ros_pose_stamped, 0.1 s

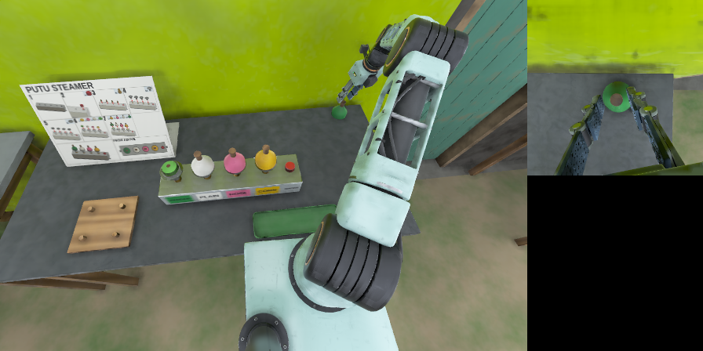R 701 -274 903, 28 8 -96, 29 -96 0, 40. Base. Head -4 60. Camera -14 130 1530, 50 -4 -87, -8 -100 0
pose: {position: {x: 0.7009, y: -0.2735, z: 0.9032}, orientation: {x: -0.978, y: -0.148, z: -0.148, w: 0.020}}
gripper: {position: 0.0400}
base: {forward: 0.0000, left: 0.0000, turn_left: 0.000}
head: {pan: -0.078, tilt: 1.050}

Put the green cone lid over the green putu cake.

pose: {position: {x: 0.7018, y: -0.2729, z: 0.8834}, orientation: {x: -0.978, y: -0.148, z: -0.148, w: 0.021}}
base: {forward: 0.0001, left: 0.0003, turn_left: 0.000}
